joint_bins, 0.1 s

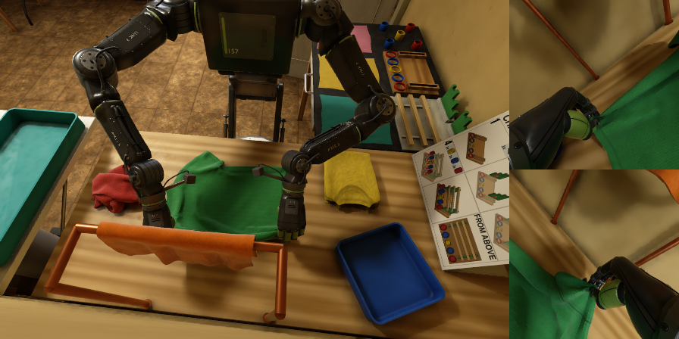R joints 90 30 -117 72 60 -25 51, 668 -152 85, 16 4 -99, 94 31 16, 0, tips 14 46 121, 22 58 125, 4 58 125, -13 53 122, -28 55 109. L joints 59 37 -75 94 23 -62 66, 596 154 60, 18 0 -98, -98 0 -18, 0, tips 15 -44 122, 19 -58 125, 4 -54 123, -13 -52 122, -27 -54 109. Torso joints 434. Base. Camera 837 92 812, -51 -5 -86, -10 100 0

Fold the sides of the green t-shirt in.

126 135 135 143 107 116 147 0 128 128 128 128 128 128 128 128 128 128 128 128 128 128 128 127 130 128 132 123 127 131 0 128 128 128 128 128 128 128 128 128 128 128 128 128 128 128 128 128 128 128
